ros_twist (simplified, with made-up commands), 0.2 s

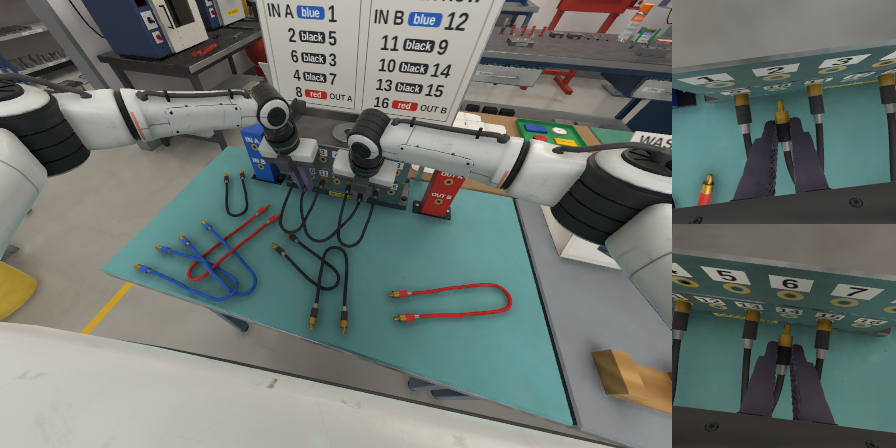R 591 24 922, 38 2 -92, -11 -99 -7, 15. L 607 184 921, 27 -9 -96, -10 -99 7, 15. Base. Head 10 52. Camera 144 13 1360, 61 11 -79, 17 -98 0

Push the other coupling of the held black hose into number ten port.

right_twist: {linear: {x: 0.000, y: 0.000, z: 0.000}, angular: {x: 0.00, y: 0.00, z: 0.00}}
right_gripper: {position: 0.000}
left_twist: {linear: {x: 0.017, y: 0.001, z: 0.003}, angular: {x: -0.01, y: 0.04, z: -0.04}}
left_gripper: {position: 0.000}
cmd_vel: {linear: {x: 0.000, y: 0.000}, angular: {z: 0.00}}
head: {pan: 0.00, tilt: 0.00}
